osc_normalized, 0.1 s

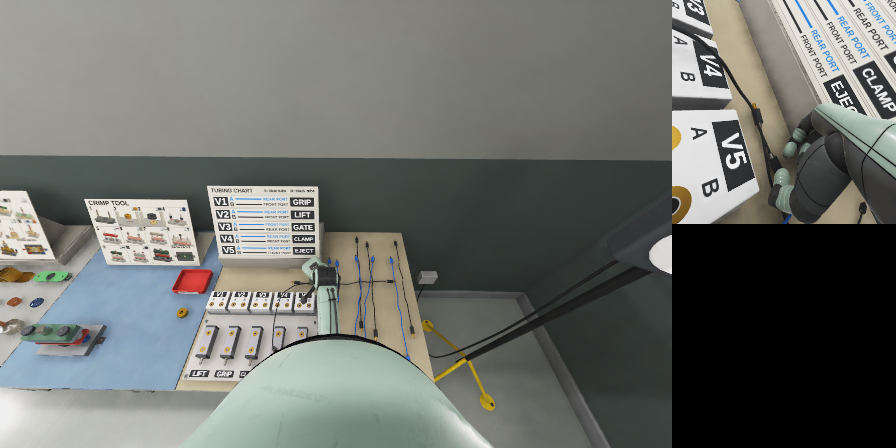R 572 81 13, 11 -17 -98, 81 58 -1, 9, tips 22 37 129, 24 77 131, 8 53 89, -13 49 80. Base. Head 0 49. Camera 108 1 903, 66 0 -75, 0 -100 0

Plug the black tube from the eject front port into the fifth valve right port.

[-0.004, 0.003, -0.025, 0.000, 0.000, 0.000, 0.84, 0.000, 0.000, 0.000, 0.000, 0.000, 0.000, 0.000, 0.000, 0.000, 0.000, 0.000, 0.000, 0.000, 0.000, 0.000, 0.000, 0.000]
